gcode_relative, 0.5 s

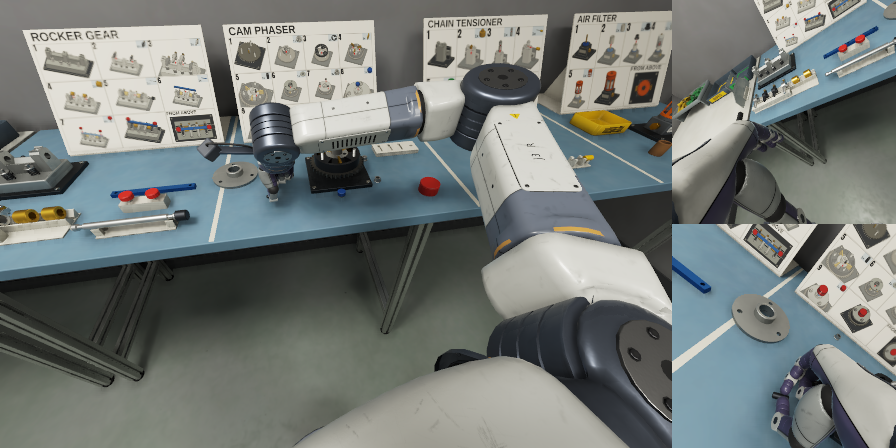R 589 -148 6, 1 6 -100, 96 -27 0, 0, tips 17 35 106, 19 53 108, 7 44 66, -10 41 59, -21 40 54. L 399 400 164, 0 0 -100, -100 0 0, 96, tips 15 12 123, 21 -106 124, 4 -106 125, -13 -107 122, -28 -104 102. Base. Head -31 46. Camera 119 -41 385, 60 -35 -72, -51 -86 0

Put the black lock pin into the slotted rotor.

T1 G91 G1 X-2.2 Y-3.9 Z4.2 A-26.7 B7.3 C-1.7 S0.0
T1 M100 (thumb) 0.4 -1.9 0.9
T1 M100 (index) 0.4 1.0 0.8
T1 M100 (middle) 0.0 1.3 -2.1
T1 M100 (ring) -0.5 1.5 -3.2
T1 M100 (little) -0.1 0.2 -1.2
